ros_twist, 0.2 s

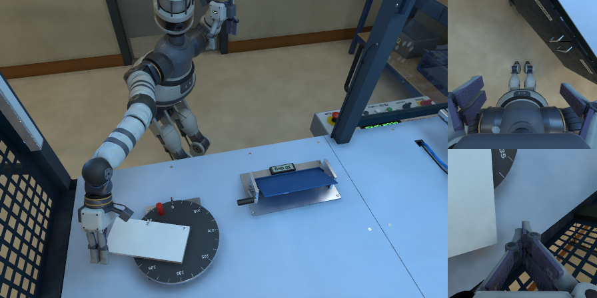R 405 -777 96, 27 -52 -81, 37 -72 59, 0. L 281 -2 307, 0 0 -100, 0 -100 0, 120. Camera 834 -853 850, -36 56 -75, 84 54 0

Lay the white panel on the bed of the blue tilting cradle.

right_twist: {linear: {x: -0.020, y: 0.030, z: -0.020}, angular: {x: 0.01, y: 0.00, z: -0.08}}
right_gripper: {position: 0.000}
left_twist: {linear: {x: 0.000, y: 0.001, z: 0.000}, angular: {x: 0.00, y: 0.00, z: 0.00}}
left_gripper: {position: 0.120}
